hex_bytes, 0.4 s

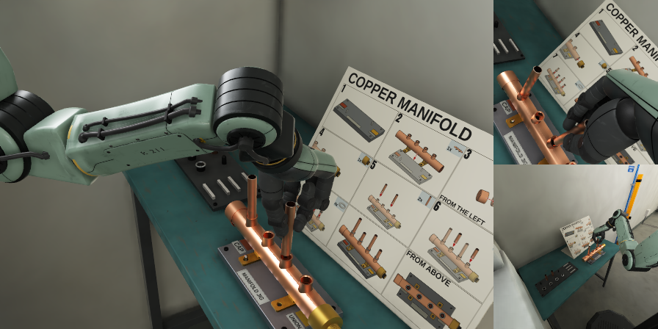R 59 490 611, -1 100 -3, 61 3 79, 5, tips 20 43 148, 31 65 149, 8 68 150, -14 52 68. Base. Camera 641, 0 54 84, 100 0 0

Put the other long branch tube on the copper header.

80C80281A7B87E4801FFF800800800800800800800800800800800800800800800
